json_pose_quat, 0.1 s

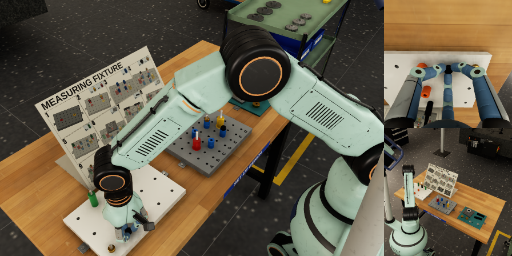R 378 401 878, 0 0 -100, 48 88 0, 13, tips 0 -13 146, 13 8 146, -13 7 146. Base. Camera 4 610 1619, 45 -57 -69, -78 -63 1
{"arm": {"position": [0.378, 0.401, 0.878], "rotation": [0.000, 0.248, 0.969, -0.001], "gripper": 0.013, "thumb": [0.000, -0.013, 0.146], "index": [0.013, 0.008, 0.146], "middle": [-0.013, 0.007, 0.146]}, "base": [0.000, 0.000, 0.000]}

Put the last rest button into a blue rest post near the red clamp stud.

{"arm": {"position": [0.379, 0.400, 0.897], "gripper": 0.000, "thumb": [0.000, -0.005, 0.142], "index": [0.002, 0.001, 0.140], "middle": [-0.002, 0.001, 0.140]}}
